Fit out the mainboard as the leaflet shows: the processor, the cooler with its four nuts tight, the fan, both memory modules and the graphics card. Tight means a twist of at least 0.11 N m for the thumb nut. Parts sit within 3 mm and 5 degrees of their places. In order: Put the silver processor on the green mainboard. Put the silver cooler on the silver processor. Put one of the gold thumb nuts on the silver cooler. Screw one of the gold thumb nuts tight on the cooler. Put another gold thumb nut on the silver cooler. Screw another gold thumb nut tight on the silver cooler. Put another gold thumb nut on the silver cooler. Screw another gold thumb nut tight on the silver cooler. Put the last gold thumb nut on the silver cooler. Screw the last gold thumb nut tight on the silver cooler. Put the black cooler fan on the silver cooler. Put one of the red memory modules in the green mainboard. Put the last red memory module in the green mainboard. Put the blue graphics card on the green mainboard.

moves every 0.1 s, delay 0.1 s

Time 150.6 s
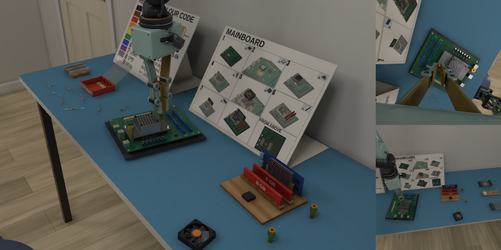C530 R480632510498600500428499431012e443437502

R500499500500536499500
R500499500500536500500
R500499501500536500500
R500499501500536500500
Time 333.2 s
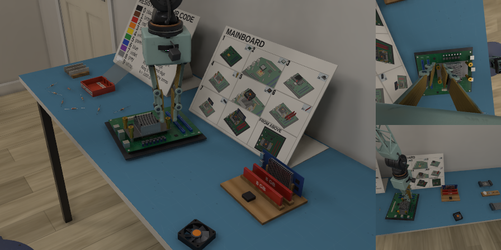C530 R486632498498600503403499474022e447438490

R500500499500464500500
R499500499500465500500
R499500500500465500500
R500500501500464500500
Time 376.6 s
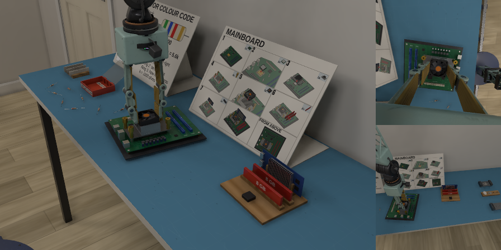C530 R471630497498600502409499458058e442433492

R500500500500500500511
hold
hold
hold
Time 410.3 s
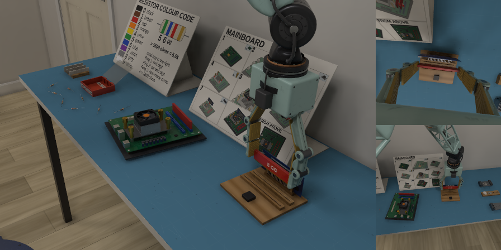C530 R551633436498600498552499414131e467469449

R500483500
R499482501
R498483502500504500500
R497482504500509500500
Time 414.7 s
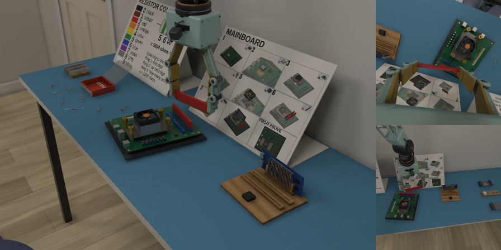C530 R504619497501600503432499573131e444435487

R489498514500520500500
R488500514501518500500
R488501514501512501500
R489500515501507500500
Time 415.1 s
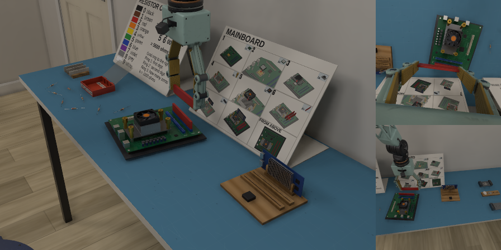C530 R500619503502600502454499589131e442433491

R489501514
R487504513
R488508513
R491511512500500501500
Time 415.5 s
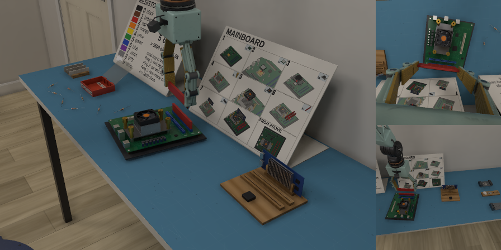C530 R495620509503600502458499591131e440432495

R494515508
R496517505
R497518502
R499518500
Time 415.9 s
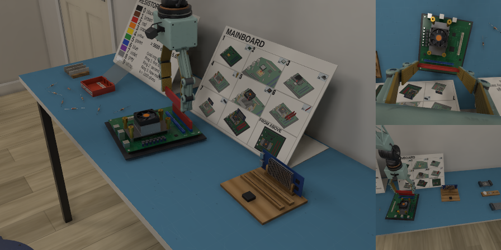C530 R493626512502600502458499591131e443436499

R500518499
R501517499
R500516500
R500513500
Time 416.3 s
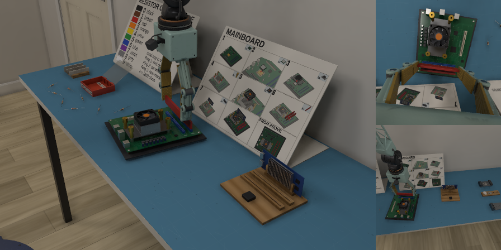C530 R493633512502600502458499591131e447441500

R499509501
R499506500
R500503500
R500501500
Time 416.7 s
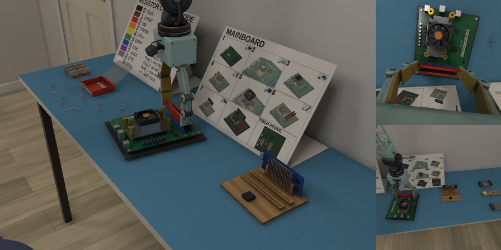C530 R492637512502600502458499591131e449445500

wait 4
R500500501
hold
hold
R500501500
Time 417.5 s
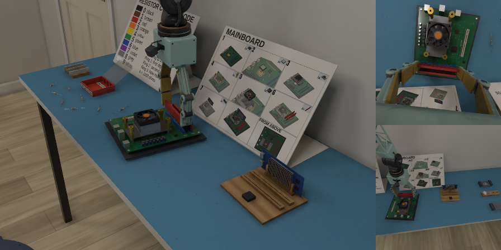C530 R492637513502600502458499591131e450445501

R500502501
R500503501
R500502500
R500502500500500499500
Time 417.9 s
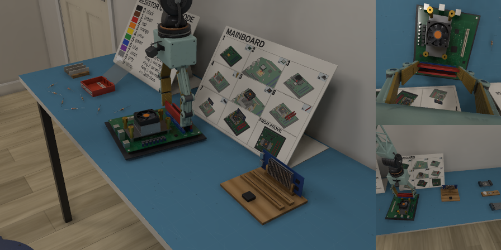C530 R492638513502600502458499591131e450445501

R500502500
hold
R500501500
hold
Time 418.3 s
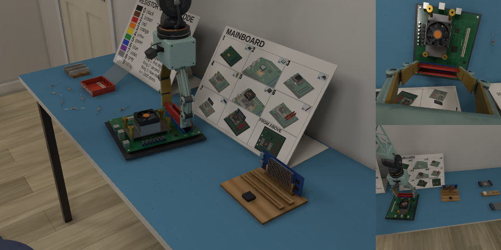C530 R492639513503600502458499591131e450446501

hold
R500500499
hold
hold
hold
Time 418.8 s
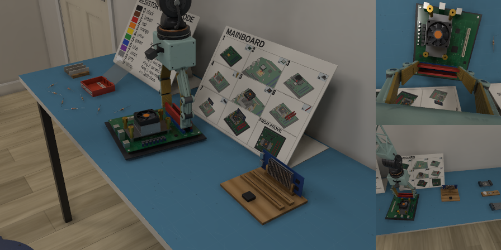C530 R492639513503600502458499591131e450446501

hold
hold
R500501500
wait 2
R500501500
hold
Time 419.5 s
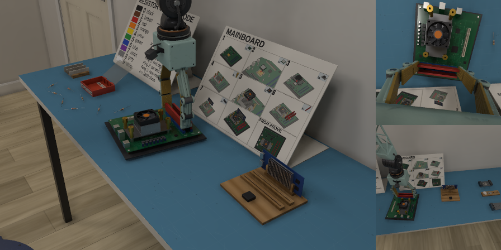C530 R492639513503600502458499591131e451446501

R500501500
hold
R500501500
R500502500
hold
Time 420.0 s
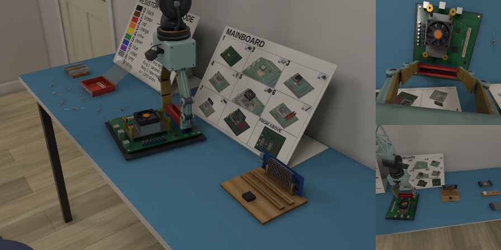C530 R492640513503600502458499591131e451447501

R500501500
R500502500
hold
R500502500
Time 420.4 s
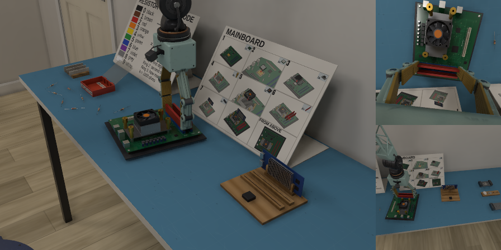C530 R493641513503600502458499591131e451447501

hold
R500502499
hold
R500503500
R499504500
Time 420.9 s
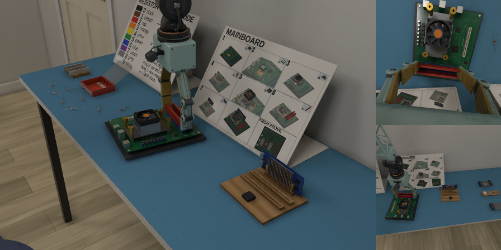C530 R493641513503600502458499591131e451447501

hold
R499504499
R499505499
hold
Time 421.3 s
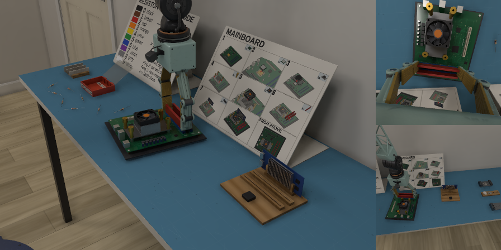C530 R493641513503600502458499591131e452448501

R499506499
R499507500
R500508500
hold
R500509500
R500510500
R499511500
R500500500500500500500
R500500500
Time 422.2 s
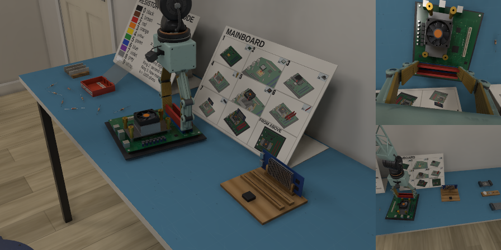C530 R493641513503600502458499591132e452448501

hold
hold
hold
hold
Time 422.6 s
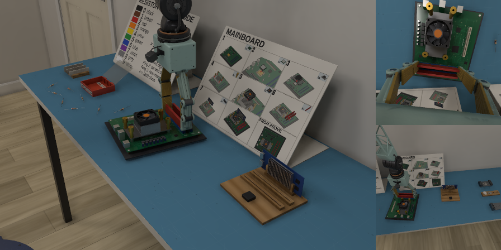C530 R493641513503600502458499591131e452448501

R499500500
hold
R499499500
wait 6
R499499500500500500515
R499499500500500500512
hold
hold
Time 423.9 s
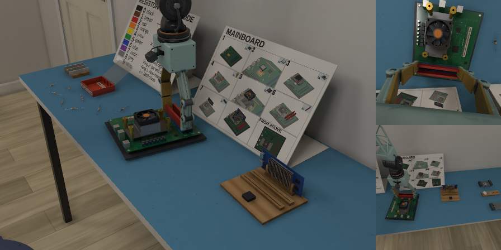C530 R492641513503600502458499591133e452448501

hold
hold
R500498500
R500496500
R500492500
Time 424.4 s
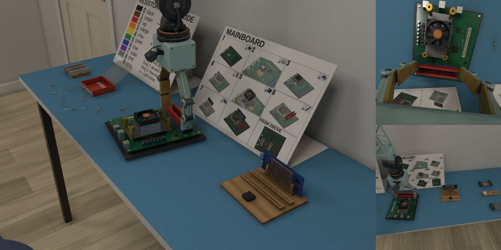C530 R492641513503600502458499591144e451447501

R500487500
R500480500
R500476500
R501476500
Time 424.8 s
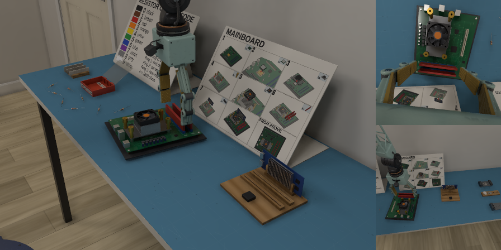C530 R492635513503600502458499591144e448443501

R501478501
R500484501
R500492500
hold
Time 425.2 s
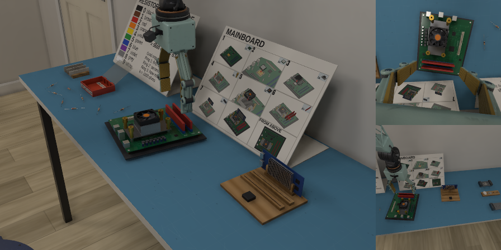C530 R492626513503600502458499591143e443436499

hold
hold
R502498498500500501460
R504497496500500501460
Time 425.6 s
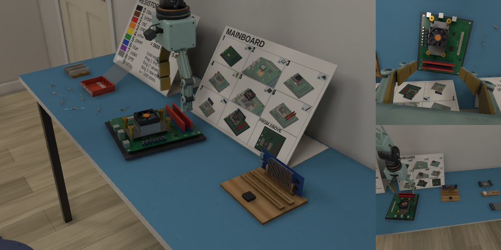C530 R492626513503600502458499591144e443436499

R507495492500500500460
R510494489500500500460
R513492486500500500460
R515491484500499500460
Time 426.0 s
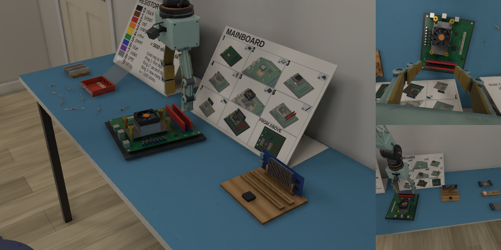C530 R495624510502600502458499591106e443436497

R516491483500494500460
R517491483500488500460
R518493482499485499465
R517495481499484499500
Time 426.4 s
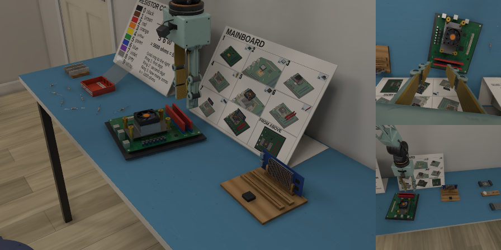C530 R502620503502600503450498587049e444435491

R517498481499483499500
R519500481500483500500
R518500481500484500500
R518499481500484499500
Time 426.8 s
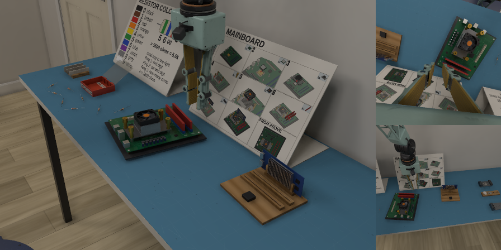C530 R509619495501600503431499572028e446437485

R517498480499484499500
R518498481499483499500
R519499481499484499500
R518499482500484499500
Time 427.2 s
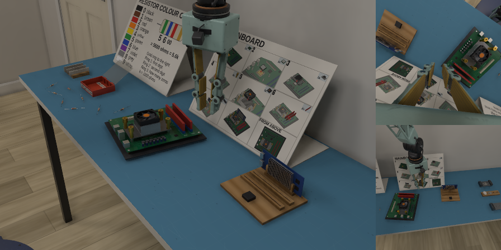C530 R516618487501600503415499553028e449439480

R518498482500484499500
R518498481500483500500
R516499480499484500500
R515500481499484499500
